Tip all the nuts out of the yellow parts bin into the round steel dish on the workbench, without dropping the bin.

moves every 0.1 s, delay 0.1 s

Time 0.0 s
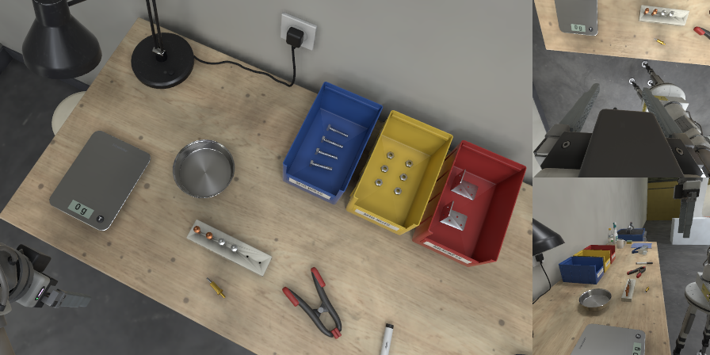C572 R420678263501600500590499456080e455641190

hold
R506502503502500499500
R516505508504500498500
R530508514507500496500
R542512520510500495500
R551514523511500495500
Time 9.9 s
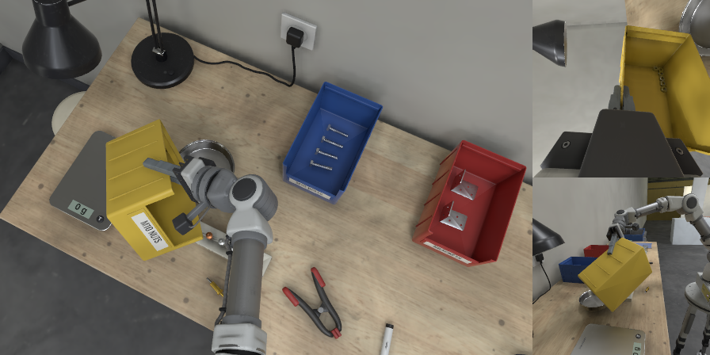C572 R444696320420546539529586458003e488653211

hold
R507499502499500504500
R514499504497500508500
R523501506495500513500
R526502506495499515500
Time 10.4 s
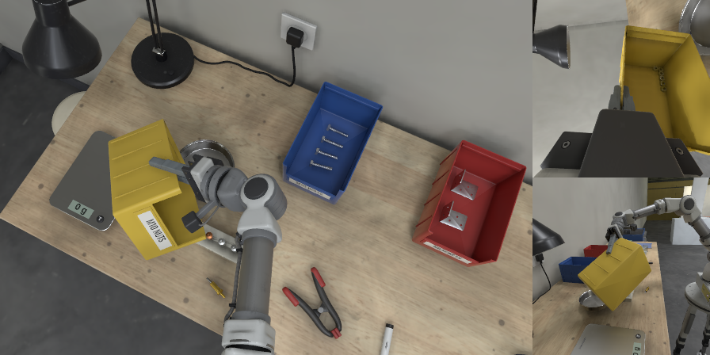C572 R447696321417542538523586455003e490655212

R526504507495500514500
R523504508495500513500
R517503507496500511500
R515503506497500510500
R512503505497501508500
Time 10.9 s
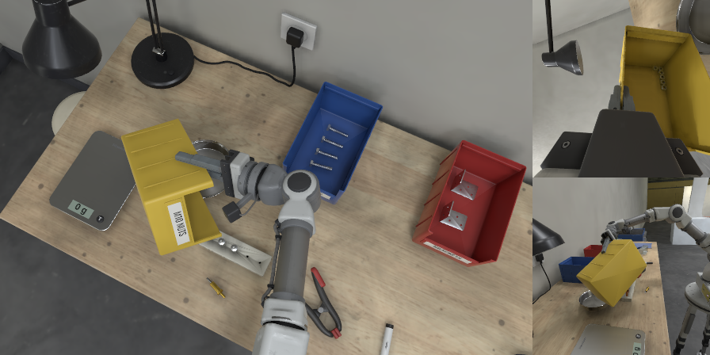C572 R458698324410527535506586449003e499665219

R511503504497501508500
R511503504497500507500
R511503504497500507500
R510502504497500507500
R510502504498500508500
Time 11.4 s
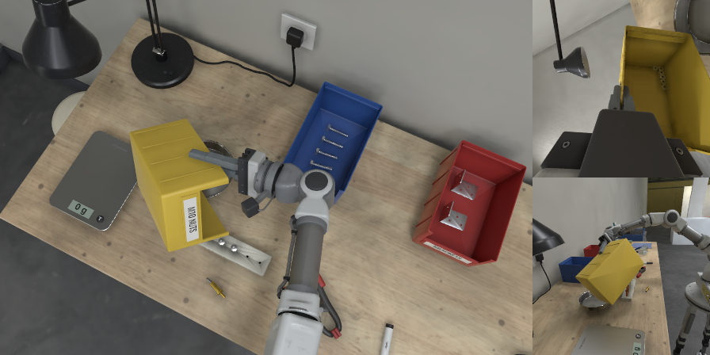C572 R464700327408519534496583445003e504671223

R510503504498500508500
R510504504498500508500
R510503504497500507500
R510503504497500507500
R511503504497500508500
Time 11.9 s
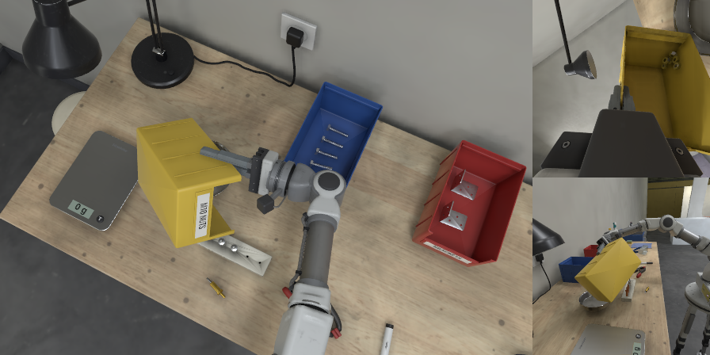C572 R469702329406510533488580441003e508678226

R512504505497500509500
R514505506496500510500
R515506506496500510500
R514506505496500510500
R513506505497500509500
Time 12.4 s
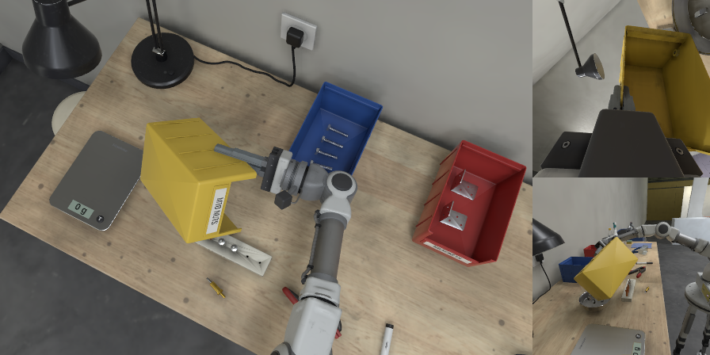C572 R475705331406499533477574437003e511687229

hold
hold
hold
R500499500
hold
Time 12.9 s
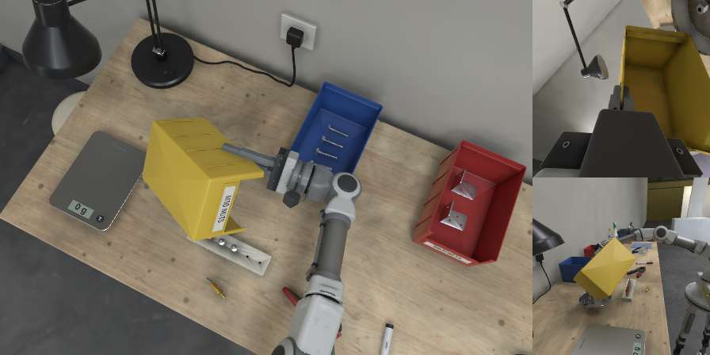C572 R477706332406494533473572436003e513693231

R500498499
R500491496500501498500
R501481492502502495500
R504468486504502490500
R506461483505503486500
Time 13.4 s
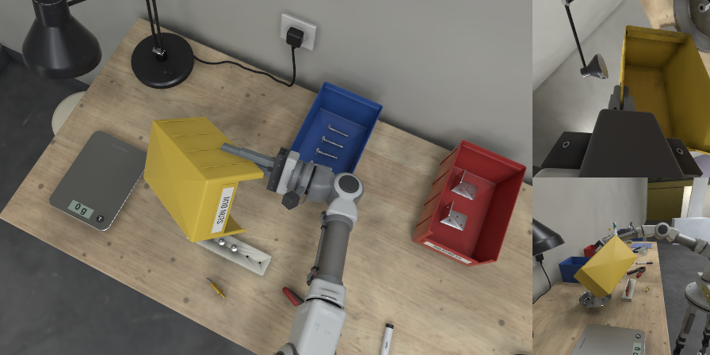C572 R478701330406498534476574438003e513688229

R510457480506503483500
R511457479506504482500
R516462480506504482500
R518464481506504482500
R521469483506503482500
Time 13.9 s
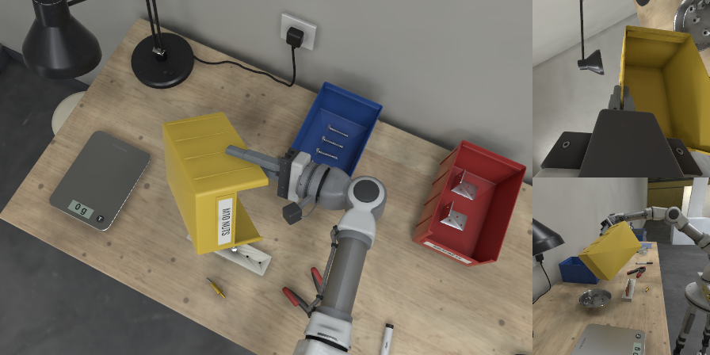C572 R483682321412523541497585447003e509667216

R522472484506503482500
R524476486506503481500
R526479486506504481500
R528483489505504481500
R530486490505504481500
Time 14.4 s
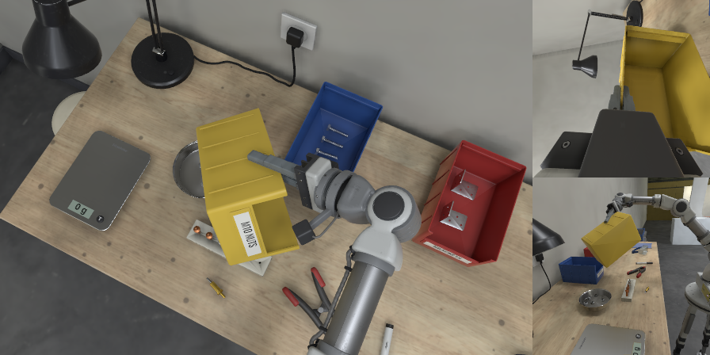C572 R495671314426546549523586455003e505657208

R531490492505503481500
R532493494505503481500
R532496496504503481500
R533498498504503480500
R533501500504503480500
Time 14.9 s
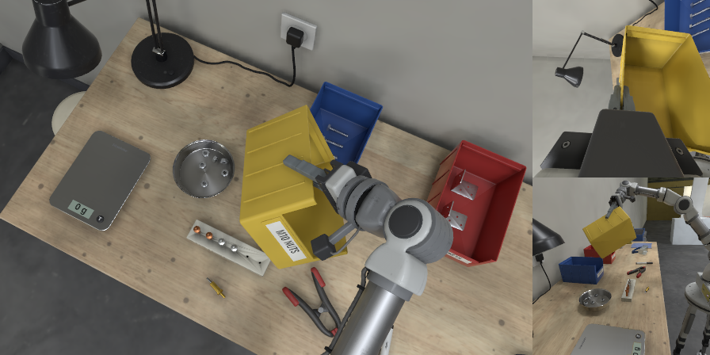C572 R510667311448564557549577459003e503654205

R534504501504503480500
R533507503503503480500
R533509505503503480500
R532512507503503480500
R532515509503503480500
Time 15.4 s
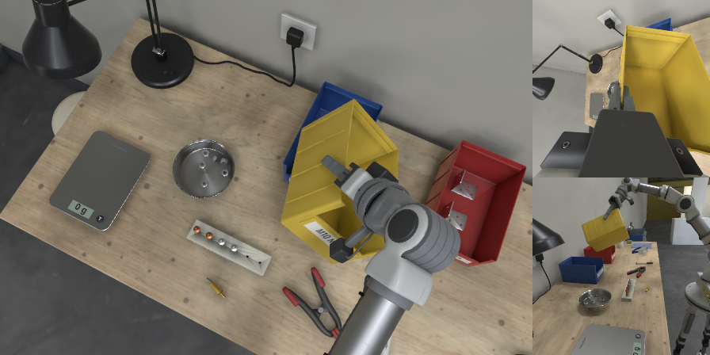C572 R527671312475574563571558460003e501653204

R531517510503503479500
R530520512502503479500
R528523513502503479500
R526525515502503480500
R526529516502502479500
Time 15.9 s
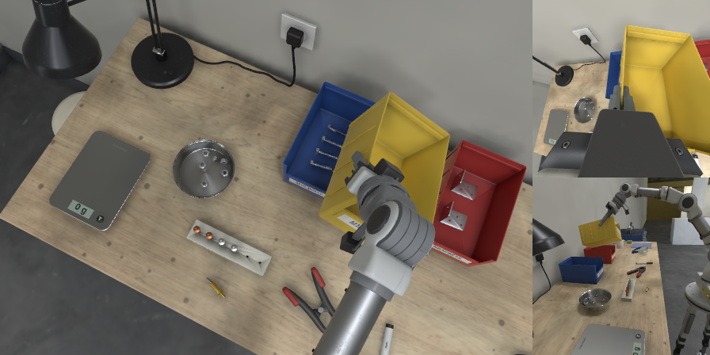C572 R542680318504575567585532459003e497651203

R525533518502502479500
R523540520501502481500e488506514
R521547522501502483500e490511520
R518553522501502486500e495515522
R514555521501502490500e500518522
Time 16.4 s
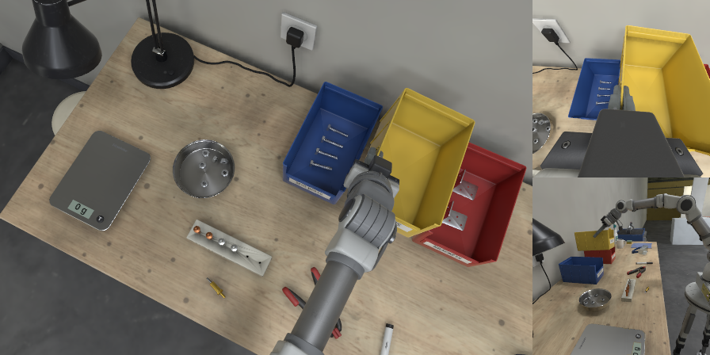C572 R553699328528567568590506457003e493653209

R510554517500501494500
R506552514
R505546509
R503540506
R502532503
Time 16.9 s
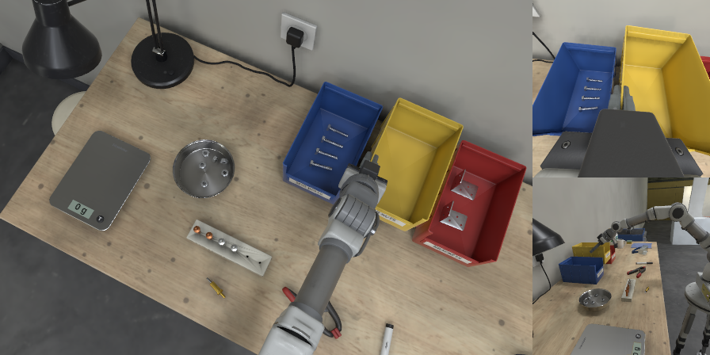C572 R557724335533565568590500456003e495662218

R500528502
R501522501
R501518500
R501514500500500498500
R500512499
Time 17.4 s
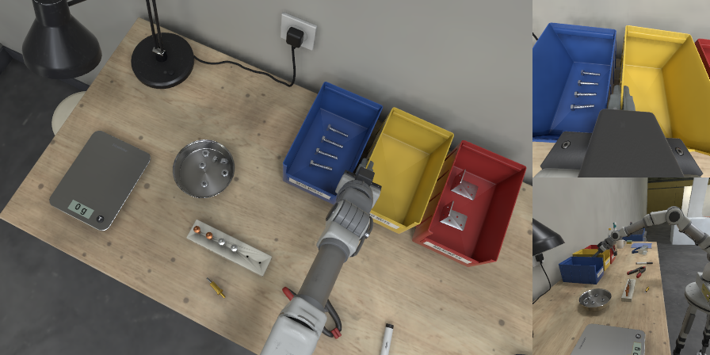C572 R557736336533565568590500456003e498666221

R499507500501500498500
hold
hold
R500500500500500500500
hold
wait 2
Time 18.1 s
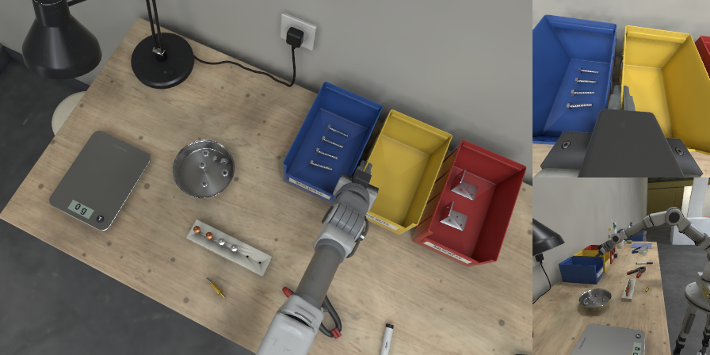C572 R557739336535564568590498456003e497667222

R500501500500500501515
R501501500500500501506
hold
R500500500
R499496498
R497488494
